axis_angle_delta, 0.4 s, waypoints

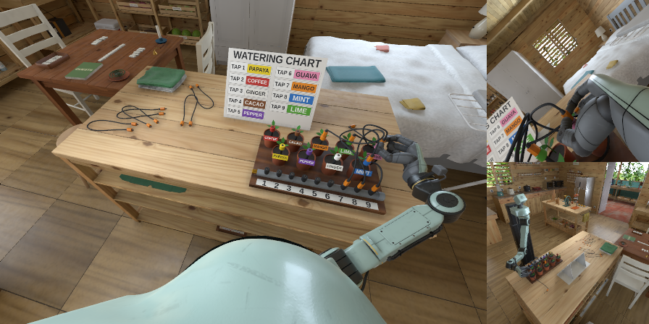R 682 -328 951, 56 81 -17, 82 -57 3, 1, tips 25 41 128, 26 67 131, 8 54 75, -14 52 67. Base. Camera 101 19 1456, 59 15 -79, 25 -97 0

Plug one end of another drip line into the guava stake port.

position: 0.1 0.1 -1.2; rotation: 0.45 0.89 0.02 0.5; gripper: 0.0; thumb: 0.0 2.0 -1.0; index: 0.3 -2.0 -1.2; middle: 0.0 0.0 0.0; ring: 0.0 0.0 0.0
base: -0.1 0.0 0.0
